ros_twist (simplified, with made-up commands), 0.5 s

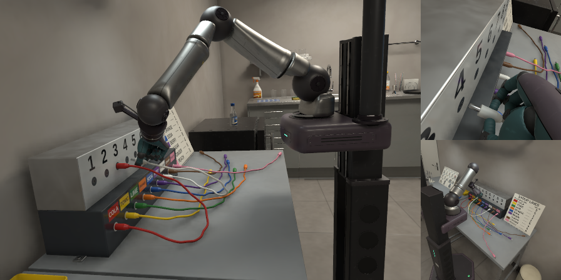R 597 137 155, 43 -7 -90, -16 -99 0, 3, tips 18 34 106, 19 58 108, 7 45 62, -10 43 56, -22 42 51. Base. Camera 319 1025 416, 7 -97 -21, -100 -6 -7

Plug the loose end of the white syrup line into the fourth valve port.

twist: {linear: {x: 0.022, y: 0.000, z: 0.000}, angular: {x: 0.00, y: 0.00, z: 0.00}}
gripper: {position: 0.000}
thumb: {thumb_x: 0.000, thumb_y: 0.000, thumb_z: 0.000}
index: {index_x: 0.000, index_y: 0.000, index_z: 0.000}
middle: {middle_x: 0.000, middle_y: 0.000, middle_z: 0.000}
ring: {ring_x: 0.000, ring_y: 0.000, ring_z: 0.000}
little: {little_x: 0.000, little_y: 0.000, little_z: 0.000}
cmd_vel: {linear: {x: 0.000, y: 0.000}, angular: {z: 0.000}}
